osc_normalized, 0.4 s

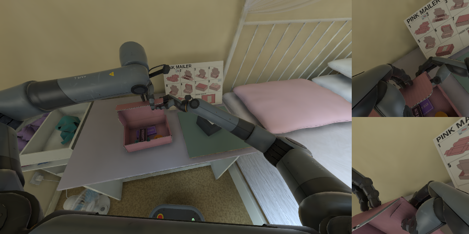R 592 126 933, -32 91 -26, 94 33 1, 11, tips 19 34 123, 25 61 125, 6 61 125, -14 59 120. L 526 135 1018, -18 -11 -98, -92 -33 21, 72, tips 17 -4 124, 27 -90 125, 6 -96 124, -16 -89 121. Base. Head 3 48. Camera 128 4 1365, 67 4 -74, 5 -100 0

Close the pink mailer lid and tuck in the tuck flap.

[0.000, 0.000, 0.000, 0.000, 0.000, 0.000, 0.83, -0.013, -0.009, 0.001, 0.000, 0.000, 0.000, 0.000, 0.000, 0.000, 0.000, 0.011, 0.001, 0.138, 0.151, -0.071, -0.060, 0.268, 0.017, -0.47, 0.000, 0.000, 0.000, 0.000, 0.000, 0.000, 0.000, 0.032, 0.002, 0.000, 0.000, 0.000, 0.000, 0.000, 0.000, 0.000, 0.000]
